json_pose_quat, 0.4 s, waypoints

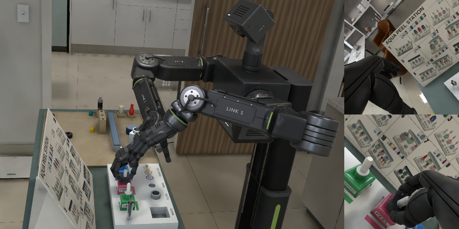R 474 115 96, -1 1 -100, 99 10 -1, 26, tips 12 20 104, 20 58 105, 5 59 105, -8 35 48, -18 35 43. L 453 345 290, 0 0 -100, -100 0 0, 81, tips 13 10 103, 18 -89 104, 3 -90 105, -11 -90 102, -24 -88 86. Base. Camera 678 1288 836, -25 -88 -39, -97 23 11
{"right": {"position": [0.474, 0.115, 0.096], "rotation": [0.006, -0.671, -0.742, 0.000], "gripper": 0.026, "thumb": [0.012, 0.020, 0.104], "index": [0.020, 0.058, 0.105], "middle": [0.005, 0.059, 0.105], "ring": [-0.008, 0.035, 0.048], "little": [-0.018, 0.035, 0.043]}, "left": {"position": [0.453, 0.345, 0.290], "rotation": [0.001, 0.707, -0.707, 0.000], "gripper": 0.081, "thumb": [0.013, 0.010, 0.103], "index": [0.018, -0.089, 0.104], "middle": [0.003, -0.090, 0.105], "ring": [-0.011, -0.090, 0.102], "little": [-0.024, -0.088, 0.086]}, "base": [0.000, 0.000, 0.000]}

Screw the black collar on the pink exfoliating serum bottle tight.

{"right": {"position": [0.474, 0.114, 0.095], "rotation": [-0.002, -0.786, -0.618, 0.002], "gripper": 0.011, "thumb": [0.015, 0.038, 0.099], "index": [0.019, 0.049, 0.103], "middle": [0.005, 0.050, 0.102], "ring": [-0.008, 0.036, 0.047], "little": [-0.018, 0.034, 0.044]}, "left": {"position": [0.453, 0.345, 0.289]}}
